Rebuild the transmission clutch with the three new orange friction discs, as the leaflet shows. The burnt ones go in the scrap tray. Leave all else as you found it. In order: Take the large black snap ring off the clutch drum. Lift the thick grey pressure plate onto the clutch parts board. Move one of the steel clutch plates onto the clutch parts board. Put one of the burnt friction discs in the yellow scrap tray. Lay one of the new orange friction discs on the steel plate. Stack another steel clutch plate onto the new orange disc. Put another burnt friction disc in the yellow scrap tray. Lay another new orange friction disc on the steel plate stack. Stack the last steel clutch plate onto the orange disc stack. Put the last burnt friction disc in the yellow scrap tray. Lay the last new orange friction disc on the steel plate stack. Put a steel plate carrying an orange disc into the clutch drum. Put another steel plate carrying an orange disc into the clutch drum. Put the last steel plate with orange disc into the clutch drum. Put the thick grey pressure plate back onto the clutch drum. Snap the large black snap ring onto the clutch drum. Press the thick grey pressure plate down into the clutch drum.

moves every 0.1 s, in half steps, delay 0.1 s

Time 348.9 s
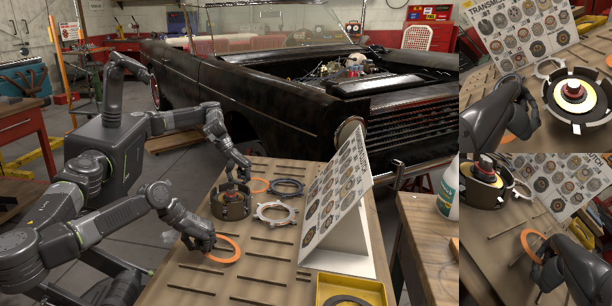C523 R475653435500600500600500509000t517540606i519551608m507543570r490540562l480539556e393608377 L502645512492595471404501528000t517460606i519450607m507456568r490459560l479459555e474607612

R498500502m500500497r500500497l500500498
Rm500500497r500501497l500500498
Rm500500497l500500498
Rm500500497r500501498l500501498
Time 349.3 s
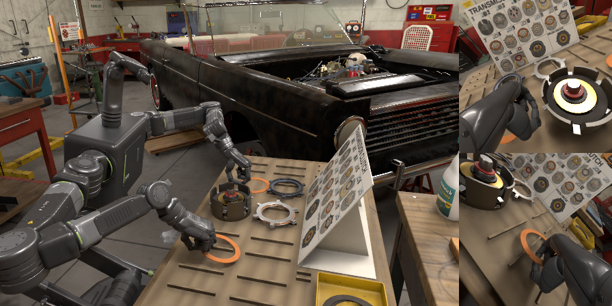C523 R475653434500600500600500509000t517540606i519551608m507543566r490541558l479540553e393608377 L502645512492595471404501528000t517460606i519450607m507456568r490459560l479459555e474607612

Rm500501498r499501498
R500496502l500501499
R500494502m500501499r499501499l500501499
R502492502r500502499l500501499
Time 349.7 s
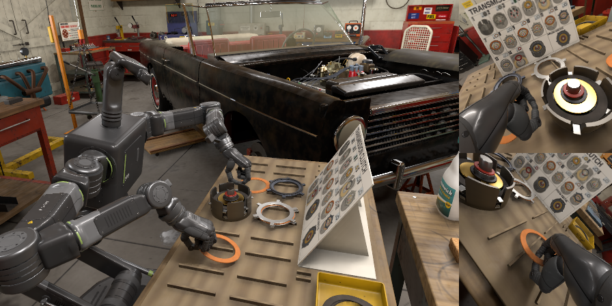C523 R475652434500600500600500509000t517540606i519551608m507544563r490542556l479541551e393608377 L502645512492595471404501528000t517460606i519450607m507456568r490459560l479459555e474607612

R502488502
R504484501
R504482501
R506482501
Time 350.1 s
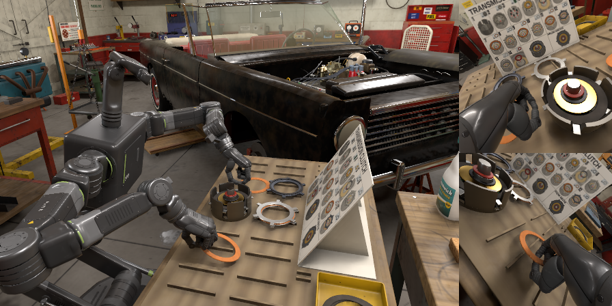C523 R476650434500600500600500509000t517540606i519551608m507545563r490543556l478542551e394608377 L502645512492595471404501528000t517460606i519450607m507456568r490459560l479459555e474607612

R506482501
R507482504
R507482504
R509482504
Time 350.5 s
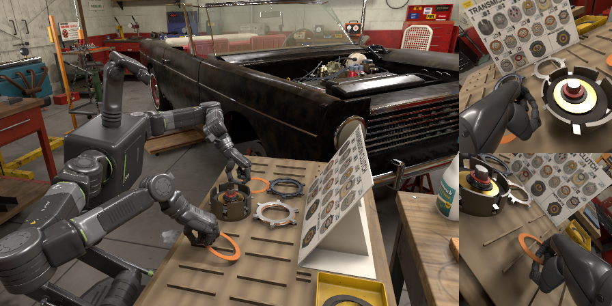C523 R477648435500600500600500509000t517540606i519551608m507545563r490543556l478542551e396608377 L502645512492595471404501528000t517460606i519450607m507456568r490459560l479459555e474607612

R508482502
R509484504
R509484504
R507486504
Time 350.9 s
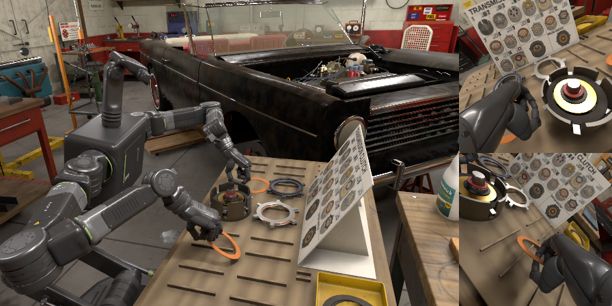C523 R479644435500600500600500509000t517540606i519551608m507545563r490543556l478542551e399608377 L502645512492595471404501528000t517460606i519450607m507456568r490459560l479459555e474607612

R504488501
R502492500
hold
hold
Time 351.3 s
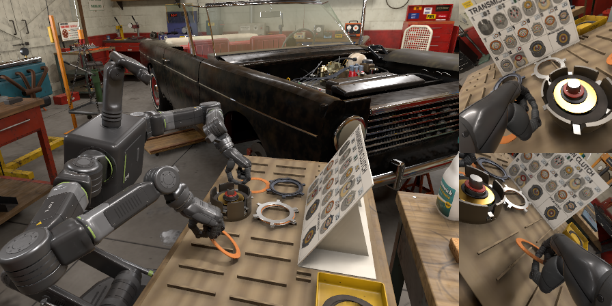C523 R481643435500600500600500509000t517540606i519551608m507545563r490543556l478542551e401608377 L502645512492595471404501528000t517460606i519450607m507456568r490459560l479459555e474607612

R502494502
R505492503
R509486504
R514484503
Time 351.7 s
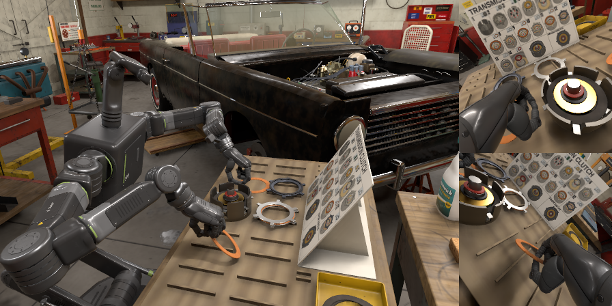C523 R482642435500600500600500509000t517540606i519551608m507545563r490543556l478542551e402608378 L502645512492595471404501528000t517460606i519450607m507456568r490459560l479459555e474607612

R520478503
R524476503
R526476504
R526478504
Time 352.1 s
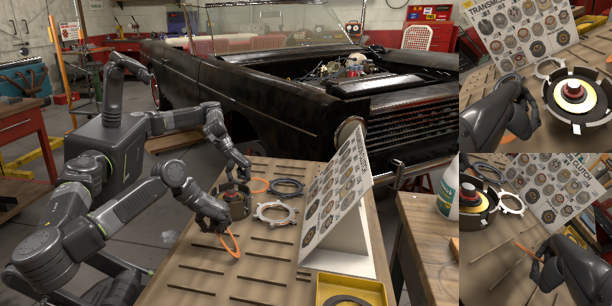C523 R486638435500600500600500509000t517540606i519551608m507545563r490543556l478542551e406609378 L502645512492595471404501528000t517460606i519450607m507456568r490459560l479459555e474607612

R526480504
R528482504
R526482504
R526480504
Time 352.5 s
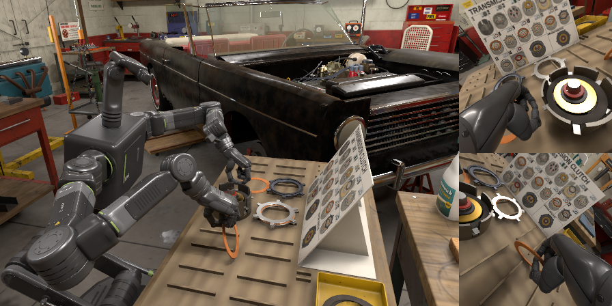C523 R492635436500600500600500509000t517540606i519551608m507545563r490543556l478542551e413609380 L502645512492595471404501528000t517460606i519450607m507456568r490459560l479459555e474606612

R524476503
R524474503
R520472503
R518470504
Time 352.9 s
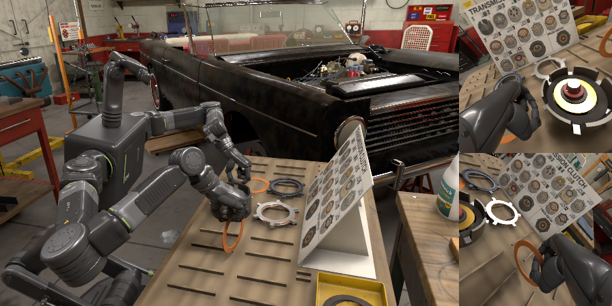C523 R497631436500600500600500509000t517540606i519551608m507545563r490543556l478542551e419609381 L502645512492595471404501528000t517460606i519450607m507456568r490459560l479459555e474606612

R512470503
R510474502
R505482503
R503488503
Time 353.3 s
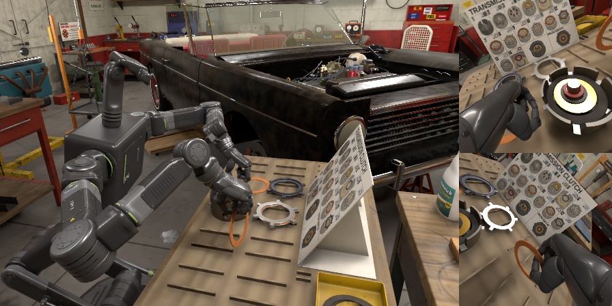C523 R500625436500600500600500509000t517540606i519551608m507545563r490543556l478542551e423607383 L502645513492595471404501528000t517460606i519450607m507456568r490459560l479459555e474606612

hold
R500496502
hold
hold
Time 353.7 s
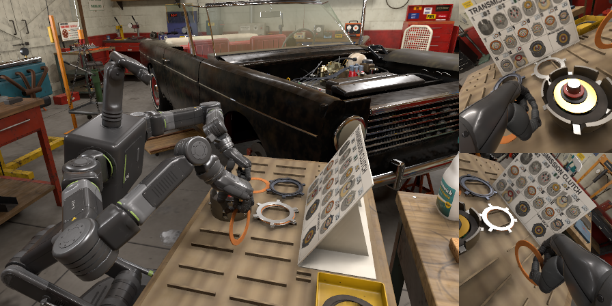C523 R501625437500600500600500509000t517540606i519551608m507545563r490543556l478542551e424607383 L502645513492595471404501528000t517460606i519450607m507456568r490459560l479459555e474606612

hold
hold
hold
R504498501500498500500
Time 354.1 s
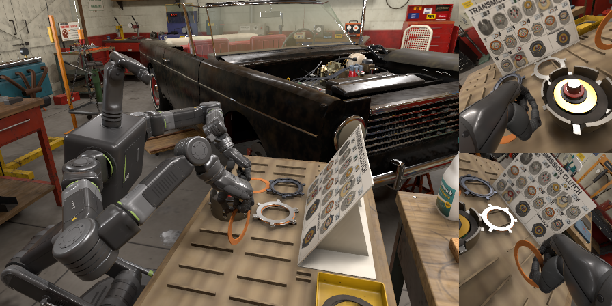C523 R501625437500600500600500509000t517540606i519551608m507545563r490543556l478542551e424607383 L502645513492595471404501528000t517460606i519450607m507456568r490459560l479459555e474606612

R514498501500496500500
R529500500500494500500e517496508
R541504499500490500500
R551506499500488500500
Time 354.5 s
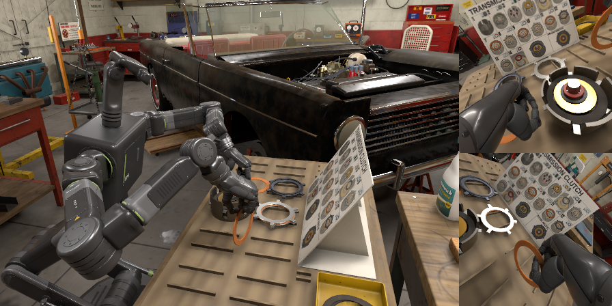C523 R505625436499600500599501512000t517540606i519551608m507545563r490543556l478542551e426607384 L502645513492595471404501528000t517460606i519450607m507456568r490459560l479459555e474606612

R553508500500486500500
R555504500498486498500
R558502499498486498500
R556504498498486498500
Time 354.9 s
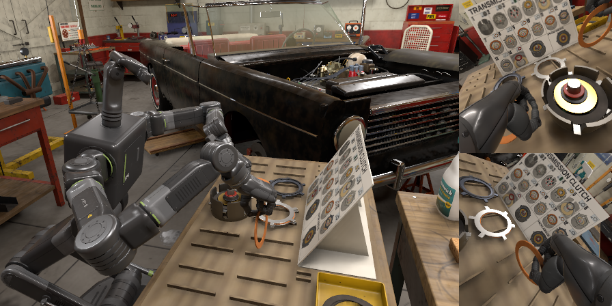C523 R516627436499600500597501522000t517540606i519551608m507545563r490543556l478542551e432608388 L503645513492595471404501528000t517460606i519450607m507456568r490459560l479459555e474606612

R554506498500488500500
R546508498500490500500
R537510498500492498500
R525512500
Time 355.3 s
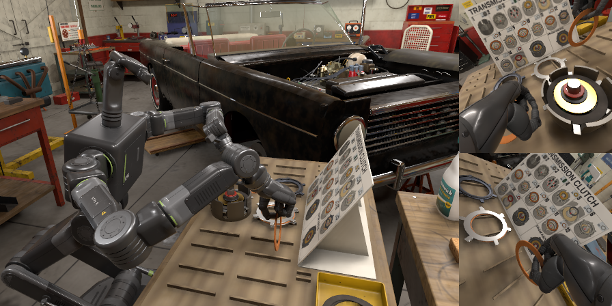C523 R527629435499600500595501531000t517540606i519551608m507545563r490543556l478542551e440609392 L503645513492595471404501528000t517460606i519450607m507456568r490459560l479459555e474606612

R516514502
R510514502
R506516501
R500512502
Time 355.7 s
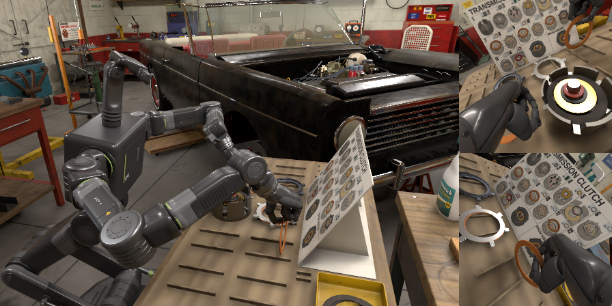C523 R531633435500600500595500532000t517540606i519551608m507545563r490543556l478542551e442610394 L502645513492595471404501528000t517460606i519450607m507456568r490459560l479459555e474606612

R493510503
R487506503
R483506504
R476506507500502500500
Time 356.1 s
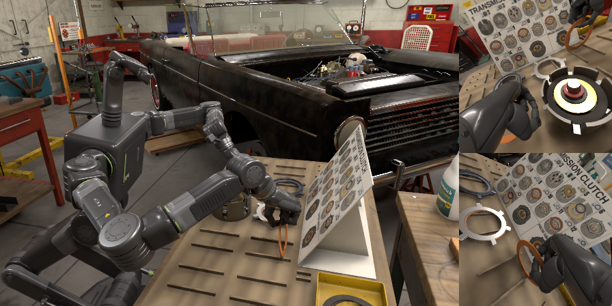C523 R529635435500600500595500531000t517540606i519551608m507545562r490543556l478542551e441611394 L502645513492595471404501528000t517460606i519450607m507456568r490459560l479459555e474606612

R472506508500506500500
R469506509500508500500
R469506509500508500500
R470508507500508500500
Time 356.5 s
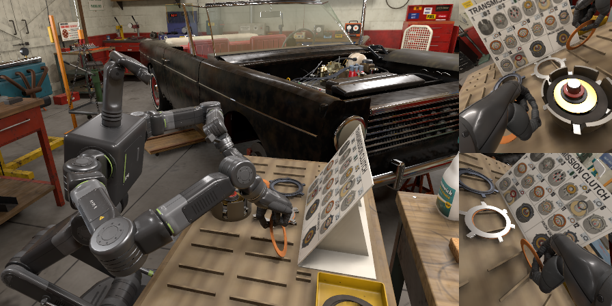C523 R524637437500600500596500528000t517540606i519551608m507545562r490543556l478542551e437612391 L502645513492595471404501528000t517460606i519450607m507456568r490459560l479459555e474606612

R470510507500510500500
R469512509500510502500
R471512510500508502500
R473514510500508500500
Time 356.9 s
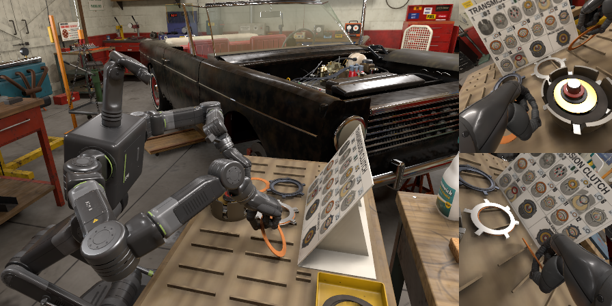C523 R518640438500600500598500521000t517540606i519551608m507545562r490543556l478542551e434613389 L502645513492595471404501528000t517460606i519450607m507456568r490459560l479459555e474606612

R475516509500508500500
R475520509500508500500
R478522507500508500500
R480522508500510500500
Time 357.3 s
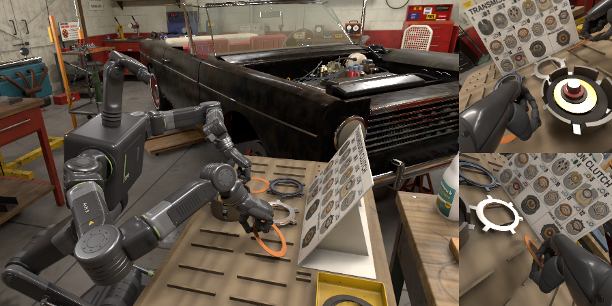C523 R514643440500600500599500516000t517540606i519551608m507545562r490543556l478542551e431614387 L502645513492595471404501528000t517460606i519450607m507456568r490459560l479459555e474606612

R480522506500510500500
R482526506500508500500
R486526507500508500500
R488526508500508500500
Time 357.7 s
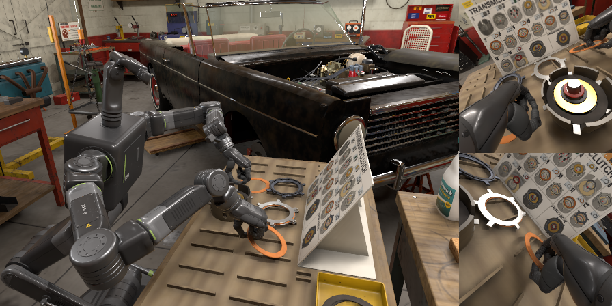C523 R510649441500600500600500509000t517540606i519551608m507545562r490543556l478542551e428616386 L502645513492595471404501528000t517460606i519450607m507456568r490459560l479459555e474606612

R488522506500508500500
R491514504
R493508503498504500500
R496504501
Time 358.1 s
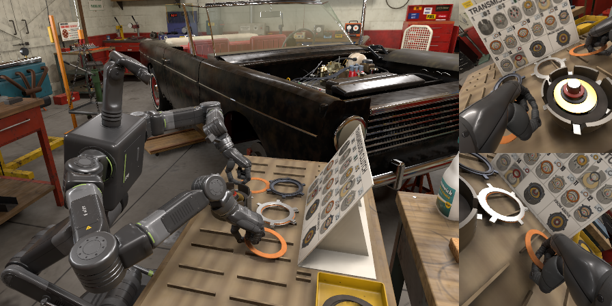C523 R508654442500600500600500505000t517540606i519551608m507545562r490543556l478542551e427618386 L502645513492595471404501528000t517460606i519450607m507456568r490459560l479459555e474606612

hold
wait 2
R498498502
R498500502
R498504502
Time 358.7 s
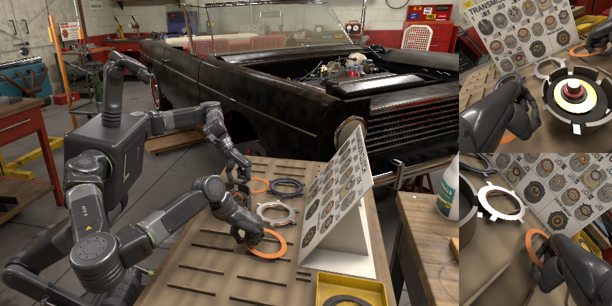C523 R508654442500600499600500504000t517540606i519551608m507545562r490543556l478542551e427618386 L502645513492595471404501528000t517460606i519450607m507456568r490459560l479459555e474606612

R498506502
R498508502
R498508502
R496506501
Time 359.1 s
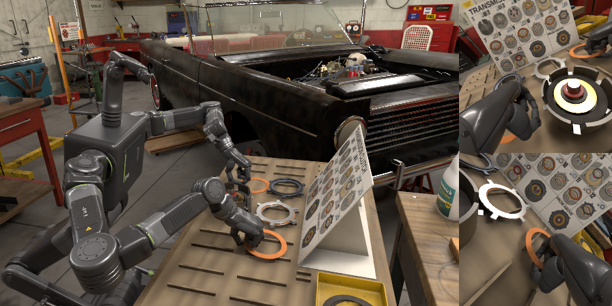C523 R508656442500600499600500504000t517540606i519551608m507545562r490543556l478542551e427618386 L502645513492595471404501528000t517460606i519450607m507456568r490459560l479459555e474606612

R496502501
hold
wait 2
Rt501502499i501498497m500500503r500499502l500499501
Rt500490500i499511499m499499506r500498506l501499503
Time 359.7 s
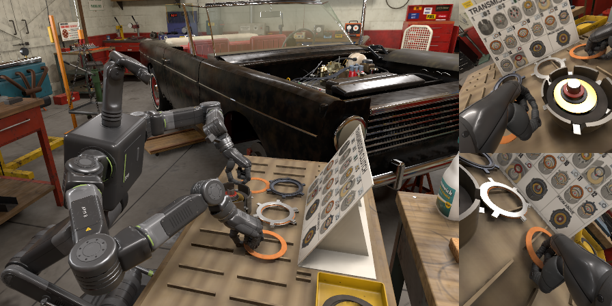C523 R508657442500600499600500504000t517540606i519551608m507545562r490543556l478542551e426619386 L502645513492595471404501528000t517460606i519450607m507456568r490459560l479459555e474606612

Rt499483501i497520500m499499510r500499506l501498507
Rt499483502i497519501m500499508r500499504l500499505
Rt499489500m500500505r500500502
Rm500500502r500500502l500500502
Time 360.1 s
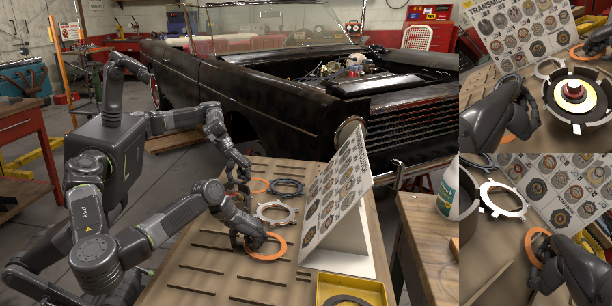C523 R508657442500600499600500504015t517526607i517569608m506543572r490542562l479540557e426619386 L502645513492595471404501528000t517460606i519450607m507456568r490459560l479459555e474606612

Rr500500502
Rr500500502
Rl500500501
Rr500499501
Rr500499501
Rr500499501
hold
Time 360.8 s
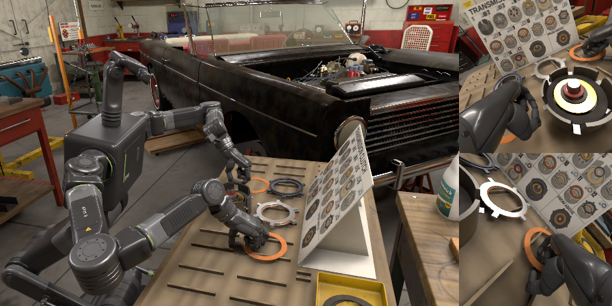C523 R508657442500600499600500504022t516521606i517572608m506543574r490540566l478539559e426619386 L502645513492595471404501528000t517460606i519450607m507456568r490459560l479459555e474606612

R498496502
R498494502
R498488502
R498480500
R500476500
R504474501500502500500
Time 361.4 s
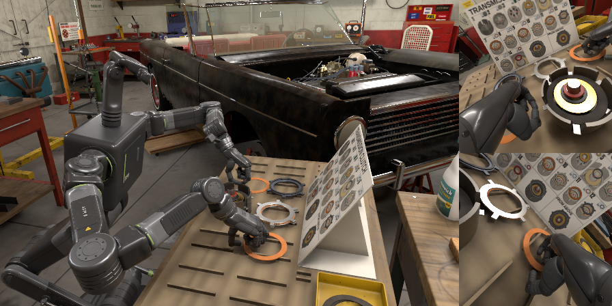C523 R507655442500600499600500504022t516521606i517572608m506543574r490540566l478539559e427618386 L502645513492595471404501528000t517460606i519450607m507456568r490459560l479459555e474606612

R510476500500506500500
R519478498500510500500
R527480500500514500500
R533480499500518500500
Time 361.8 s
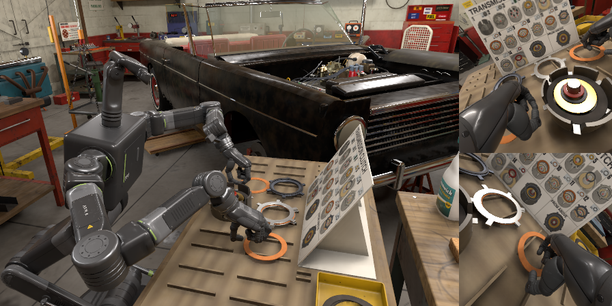C523 R510651441500600499600500500022t516521606i517572608m506543574r490540566l478539559e429617387 L502645513492595471404501528000t517460606i519450607m507456568r490459560l479459555e474606612

R533484499500518500500
R531484499500516498500e531490515
R525486500498514498500
R517490498498510500500
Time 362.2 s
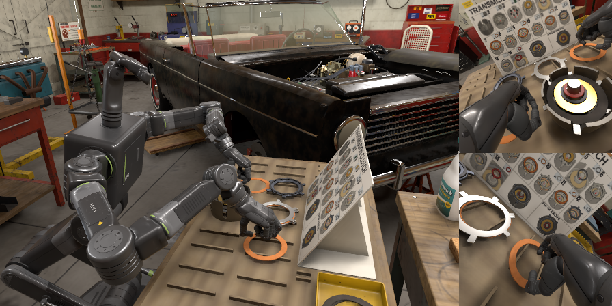C523 R517648441500600500599500488022t516521606i517572608m506543574r490540566l478539559e436616390 L502645513492595471404501528000t517460606i519450607m507456568r490459560l479459555e474606612

R510492500500506500500
hold
hold
hold
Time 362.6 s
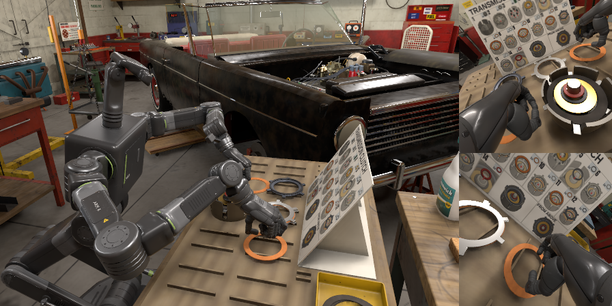C523 R520647441500600500599500483022t516521606i517572608m506543574r490540566l478539559e438615392 L502645513492595471404501528000t517460606i519450607m507456568r490459560l479459555e474607612

Rt500499501i500503501m500500501
Rt501490510i500513505m499504513r500500506l501499502
Rt501473514i501536506m498527534r498509528l501498515
Rt500457506i503546500m498565537r495544547l496520541
Rt497456491i505539493m499577518r495581533l492563538
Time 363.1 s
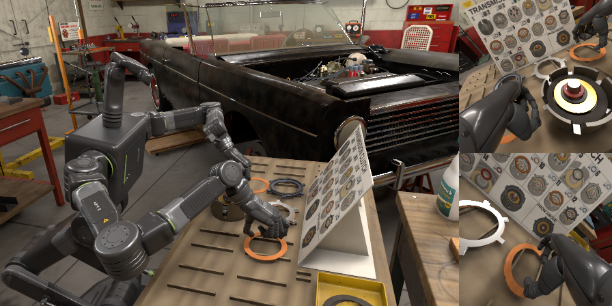C523 R520647441500600500599500483061t517502620i517599615m505558602r490543586l479537570e438615392 L502645513492595471404501528000t517460606i519450607m507456568r490459560l479459555e474607612

Rt497470487i504521493m500554500r497573509l489584506
Rt499486490i502509496m500523494r502545490l494562483
Rm500510495r503518491l500522485
Rt500498497l501507492
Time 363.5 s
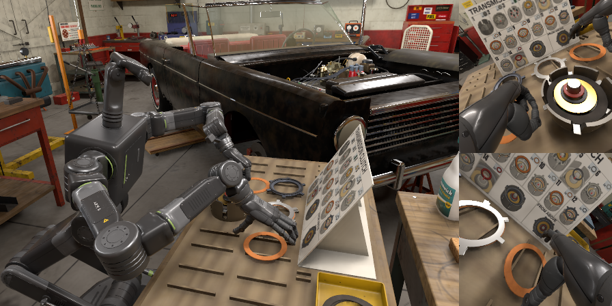C523 R520647441500600500599500483096t515464608i521630607m504626611r486626607l469621589e438615392 L502645513492595471404501528000t517460606i519450607m507456568r490459560l479459555e474607612

Rt500508506i500494505m500497504r501496505l502497503
R498500502t500511509i500489509m500490509r500490509l501497503
R498506502t500506505i500497501m500499500r500495505
R498512502t500510506i500493503m500497500r500495503l501497503
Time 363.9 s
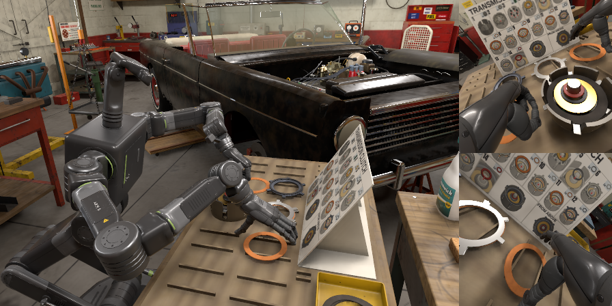C523 R520647441500600500599500483096t515470612i521624612m504625613r488625610l471620589e438615392 L502645513492595471404501528000t517460606i519450607m507456568r490459560l479459555e474607612

R498514500t500499500i500497503m500496503
R500514500t500499499i500499502m500497504
R500514500t500498499i500499502m500497504l500499501
R498514502t500502501i500498501m500499500
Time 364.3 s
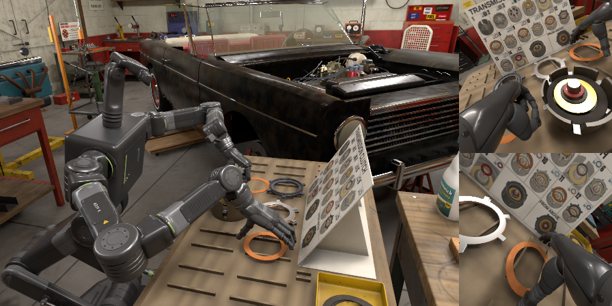C523 R520650441500600500599500483096t515473614i521620615m504621616r488620613l472617592e438616391 L502645513492595471404501528000t517460606i519450607m507456568r490459560l479459555e474607612

R498512502t500511505i500491504m500496501
R498510500t500498499i500499500m500499500
R500508500t500501500i500499501m500499501
R498504500t500496498i500504498m500501500
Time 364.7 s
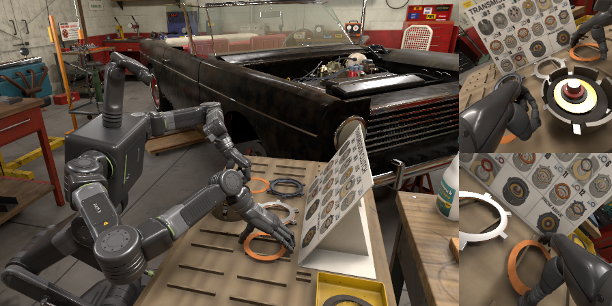C523 R520653441500600500599500483096t515477617i521616617m504618617r488620613l472616593e437618391 L502645513492595471404501528000t517460606i519450607m507456568r490459560l479459555e474607612

R498500502
Ri500502499
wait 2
Rt500504503i500495504m500495504r500496503l500496504
R500498500t500510507i500490507m500489507r500490507l500491508
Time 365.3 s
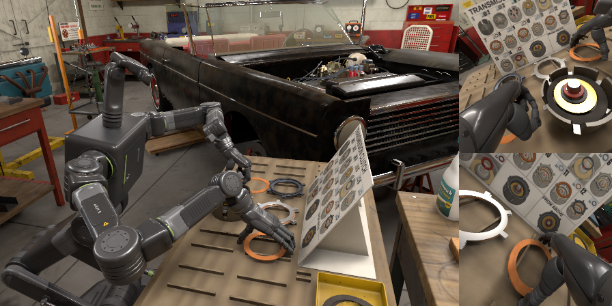C523 R520654441500600500599500483096t515475616i521619616m504619617r488620613l472616593e437618391 L502645513492595471404501528000t517460606i519450607m507456568r490459560l479459555e474607612

Rt500505503i500498501m500499500r500494504l500495504
Rt500503500i500499499m500501498r500495503l500496503
Rt500503500i500499499m500503498
Rt500508503i500491503m500494504r500495503l500495503
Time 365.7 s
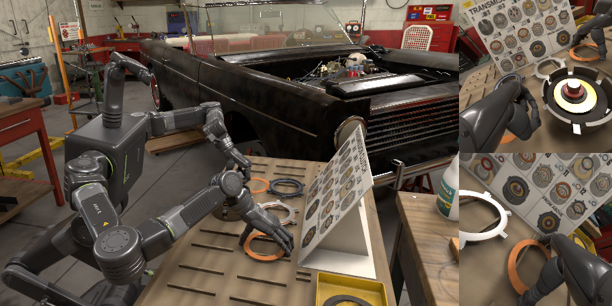C523 R520654440500600500599500483096t515480619i521615620m504615620r488612618l471609599e437618391 L502645513492595471404501528000t517460606i519450607m507456568r490459560l479459555e474607612

R500498502r500493503l501494504
hold
Rt500508503m500497501r500501500
Rr500499500
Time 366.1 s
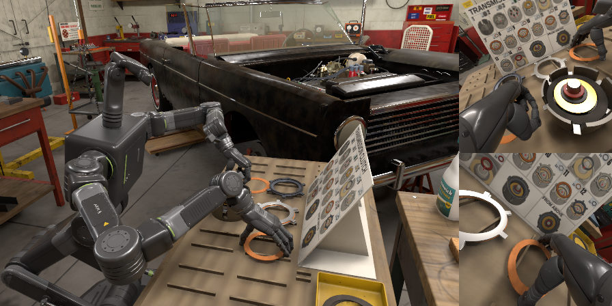C523 R520654440500600500599500483096t515480619i521613621m504612623r487607621l472604603e437618391 L502645513492595471404501528000t517460606i519450607m507456568r490459560l479459555e474607612

Rt500509503r500501500
hold
hold
Rm500498501r500498500
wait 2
R500498500r500501500
R500496502
R500492502
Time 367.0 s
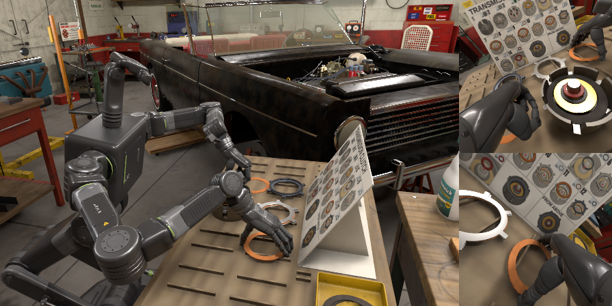C523 R520654440500600500599500483096t515481620i521614620m504613623r487609621l472603603e437618391 L502645513492595471404501528000t517460606i519450607m507456568r490459560l479459555e474607612

R498490502
R498488502m500497500r500498500
R498486500
R500486500
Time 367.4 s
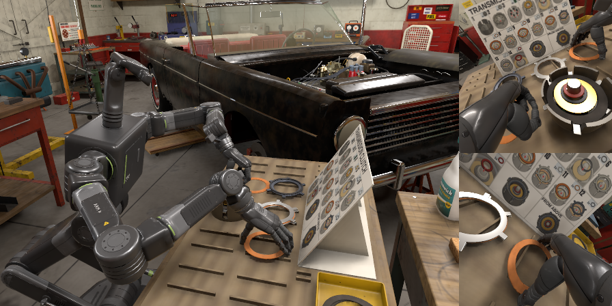C523 R520652441500600500599500483096t515482620i521614620m504613623r487608621l472603603e437618391 L502645513492595471404501528000t517460606i519450607m507456568r490459560l479459555e474607612

R500488500t499507502i500492503r500501500
R500490502
R498490502
R498490502
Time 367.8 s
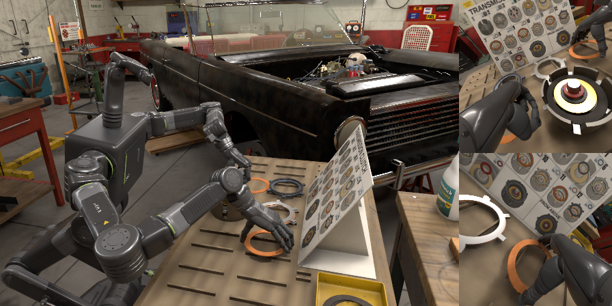C523 R520651441500600500599500483096t515482620i521614620m504613622r487609620l472603603e438617392 L502645513492595471404501528000t517460606i519450607m507456568r490459560l479459555e474607612

hold
hold
hold
R499496504
R500494508
